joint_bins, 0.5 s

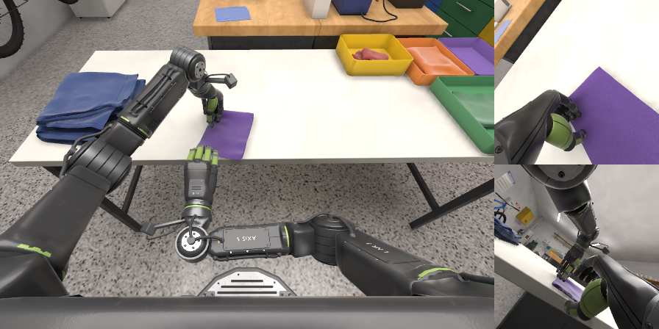R joints 34 -3 -91 95 -59 -94 84, 425 126 38, 83 0 -55, 55 0 83, 50, tips 15 15 124, 21 79 125, 4 79 125, -12 80 121, -27 82 110. L joints 62 14 -47 65 43 -86 15, 606 109 22, -27 8 -96, -91 30 28, 25, tips 15 -27 124, 21 -66 125, 4 -67 125, -13 -68 122, -27 -69 109. Torso joints 348. Base. Head 0 55. Camera 94 1 506, 57 0 -82, 0 -100 0

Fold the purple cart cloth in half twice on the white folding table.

128 128 128 128 128 128 128 132 128 128 128 128 128 128 128 128 128 128 128 128 128 128 128 130 125 127 122 126 130 128 75 128 128 128 129 126 128 129 128 128 128 128 128 128 128 128 128 128 128 128 128 128
